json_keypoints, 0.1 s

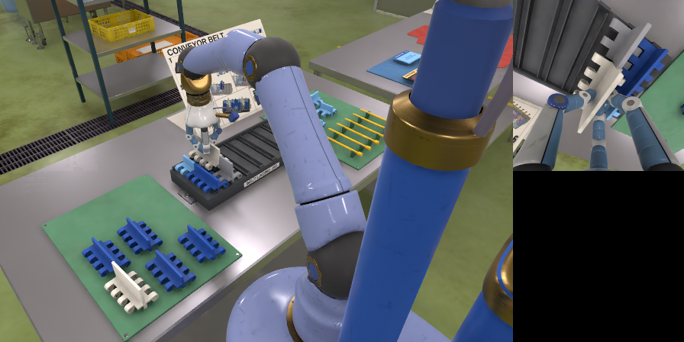R 609 -148 93, -2 -3 -100, 0 100 -3, 1, tips 0 -12 145, 4 4 145, -6 5 144. Base. Camera -131 369 725, 56 -54 -62, -69 -72 0
{"arm": {"points": [611.0, -145.0, 212.5, 608.7, -159.0, 92.9, 608.7, -138.0, 92.3], "thumb": [0.0, -11.8, 145.4], "index": [3.9, 4.3, 145.2], "middle": [-6.4, 4.5, 143.9]}, "base": [0.0, 0.0, 0.000]}

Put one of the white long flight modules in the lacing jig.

{"arm": {"points": [609.8, -145.1, 212.4, 607.4, -166.3, 93.0, 607.4, -130.9, 91.9], "thumb": [0.0, 8.8, 132.6], "index": [-18.7, -10.8, 125.5], "middle": [14.4, -8.3, 127.3]}, "base": [0.0, 0.1, 0.000]}
